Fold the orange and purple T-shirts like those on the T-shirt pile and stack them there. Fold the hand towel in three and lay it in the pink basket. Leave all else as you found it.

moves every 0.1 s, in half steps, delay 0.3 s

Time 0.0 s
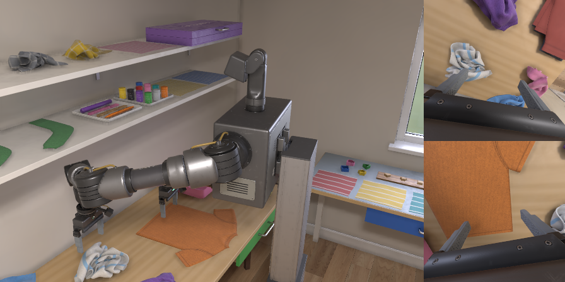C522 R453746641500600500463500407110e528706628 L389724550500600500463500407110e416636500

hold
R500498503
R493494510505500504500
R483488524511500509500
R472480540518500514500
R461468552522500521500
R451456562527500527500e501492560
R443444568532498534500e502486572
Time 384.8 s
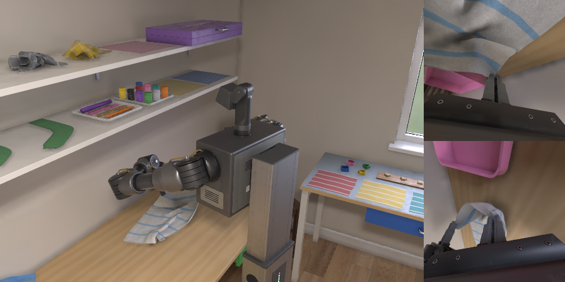C522 R491752706447585505584553492002e571676747 L436753700497582557400500495003e410692604

R504494492 B452499528
B444498532
L501496494 B440498534
B440498534
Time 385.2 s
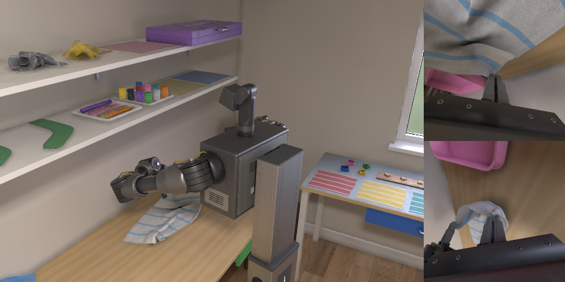C522 R494753697447585502585553495002e573676740 L440754689495582557400500491003e421692588

B443498531
B451499527
B463499520
L498504504 B478500512
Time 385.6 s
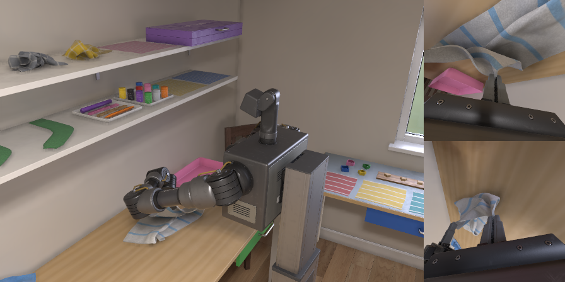C522 R504752676447585497585553504002e578676727 L451753662489582556402500481003e441692560

R496504505 L496506508
hold
hold
L499500498
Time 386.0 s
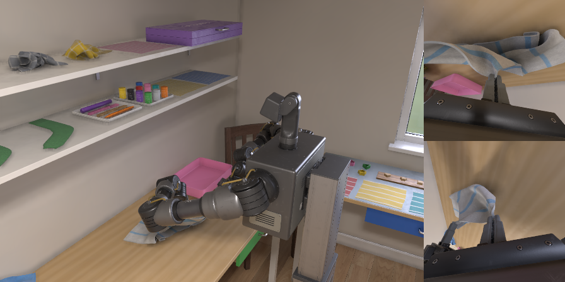C522 R511752664447585495584553508002e581676721 L459752648485581556403499476003e451692549

hold
hold
hold
hold
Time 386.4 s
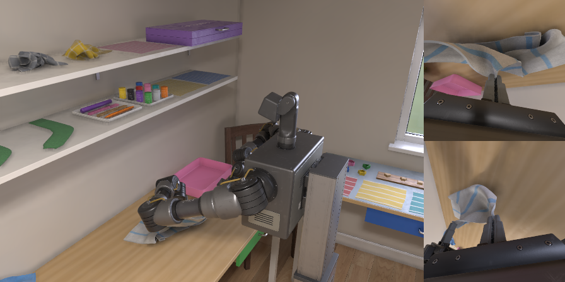C522 R510752665447585494584553508002e581676721 L458753649486582556403500476003e451692550

hold
hold
R491482501501502502500 L496482491501500502500
R477466506501504504500 L487464485504500502500
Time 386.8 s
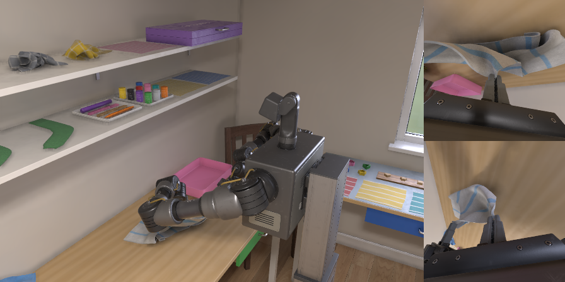C522 R510752665447585494584553508002e581676721 L458753649486582556403500476003e451692550

R463450509500506507500 L477446477507502503500
R454442508500508510500 L471438474508502504500
R451434510501510512500 L470428472508502504500
R450430513501510512500 L473428473506502505500
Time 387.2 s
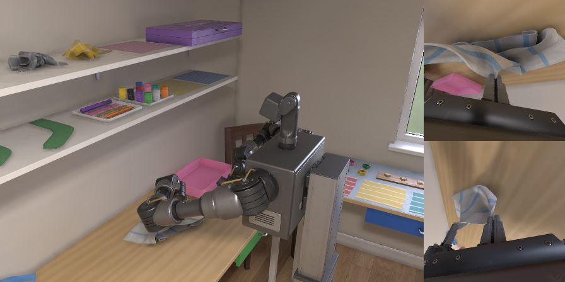C522 R507748666445584496583555506002e578673721 L456748647485581557403499476003e448690546

R449430514501510512500 L474426474506502505500e476458463
R449432514501510512500 L476430473508502504500e478460459
R452432515501510512500 L472430471508504504500
R456430514501508512500e479450495 L471432469508504504500
